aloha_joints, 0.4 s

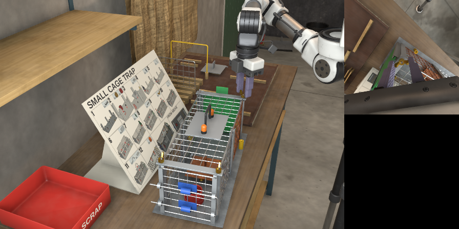R joints 38 109 -66 134 -60 93 47, 490 175 182, 0 0 -100, -80 60 0, 31. Torso joints 579. Base. Camera 258 1240 732, 36 -78 -51, -91 -40 -2
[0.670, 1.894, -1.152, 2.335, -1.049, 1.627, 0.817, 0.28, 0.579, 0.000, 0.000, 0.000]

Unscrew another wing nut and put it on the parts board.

[0.612, 1.787, -1.117, 2.332, -1.094, 1.733, 0.083, 0.19, 0.579, 0.000, 0.000, 0.000]
